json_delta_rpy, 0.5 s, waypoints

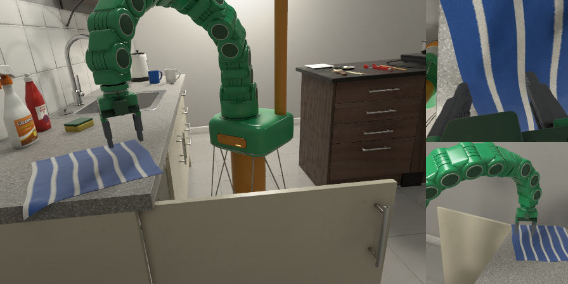R 677 82 966, -1 0 -100, 93 -36 -1, 70. Camera 1055 770 1214, -68 -64 -35, -66 74 -8

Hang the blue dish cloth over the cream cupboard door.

{"arm": {"position": {"x": 0.1, "y": 0.6, "z": -42.6}, "rotation": {"roll": 0.2, "pitch": -0.2, "yaw": -0.1}}}
